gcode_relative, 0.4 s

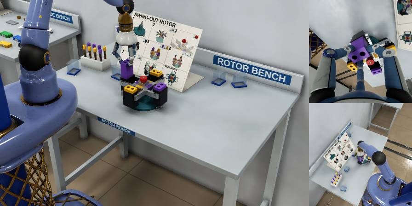R 429 -144 173, 0 0 -100, 49 -87 0, 34, tips 0 -25 146, 21 12 146, -23 13 146. Base. Camera -783 -1144 943, 69 49 -53, 57 -82 -1

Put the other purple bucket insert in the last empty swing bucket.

G91 G1 X0.0 Y0.2 Z-32.2 A0.0 B0.0 C0.0 S19.5
